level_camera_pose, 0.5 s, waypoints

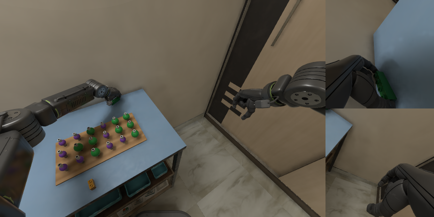R 270 323 298, 1 100 0, -17 1 98, 26, tips 13 13 105, 13 66 105, 5 37 62, -8 33 56, -18 33 50. L -293 513 565, -29 94 19, -56 0 -83, 39, tips 13 -4 105, 12 -74 105, 5 -36 59, -8 -34 53, -18 -33 48. Base. Head 0 46. Camera 527, 0 72 70, 100 0 0
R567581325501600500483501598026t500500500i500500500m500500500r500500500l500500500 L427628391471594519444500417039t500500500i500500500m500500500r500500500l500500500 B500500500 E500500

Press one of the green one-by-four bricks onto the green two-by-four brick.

Ri500499500m499500500r500500499l500500499 L427624390472594518445500416024t501479498i502521498m500500496r500500498l500500497
